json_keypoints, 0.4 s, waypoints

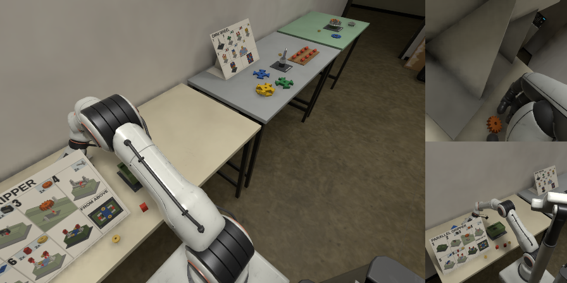R 672 141 -2, 0 5 -100, -20 98 5, 24, tips 24 35 154, 23 99 157, 9 62 106, -14 57 94, -30 55 84. Base. Camera -5 98 756, 45 -50 -74, -74 -67 0
{"arm": {"points": [672.8, 136.1, 118.1, 676.7, 119.7, -2.7, 667.9, 163.2, -0.7], "thumb": [23.8, 34.7, 154.5], "index": [23.5, 98.8, 156.6], "middle": [8.8, 62.0, 105.7], "ring": [-14.3, 57.1, 93.8], "little": [-30.0, 55.4, 84.2]}, "base": [0.0, 0.0, 0.000]}

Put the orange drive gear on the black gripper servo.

{"arm": {"points": [672.8, 136.3, 115.9, 675.9, 123.7, -4.8, 668.5, 160.2, -3.1], "thumb": [24.0, 39.5, 155.0], "index": [24.5, 93.8, 156.6], "middle": [8.8, 62.0, 105.8], "ring": [-14.3, 57.1, 93.7], "little": [-29.5, 55.4, 84.4]}}
